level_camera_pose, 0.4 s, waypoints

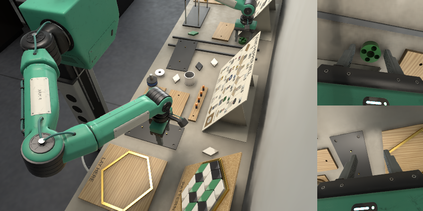R -62 844 553, 0 100 0, -37 0 -93, 60. L 402 957 1257, 0 100 0, -93 0 37, 65. Base. Camera 975, -7 77 64, 100 10 0
R485711388500600500463500407060 L601739564500600500407500537065 B500500500

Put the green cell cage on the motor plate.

R484711388 L601739564500600500407500537033
